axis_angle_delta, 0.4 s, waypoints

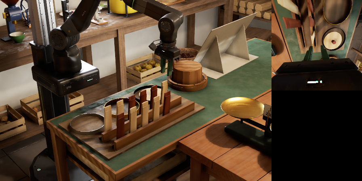R 642 164 195, -9 0 -100, -99 -6 9, 27. Base. Camera 1838 -976 936, -70 56 -45, 64 77 -4

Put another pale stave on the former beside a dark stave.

position: 1.6 -2.3 -1.2; rotation: -0.14 -0.23 -0.96 1.9
base: 0.0 0.0 0.0
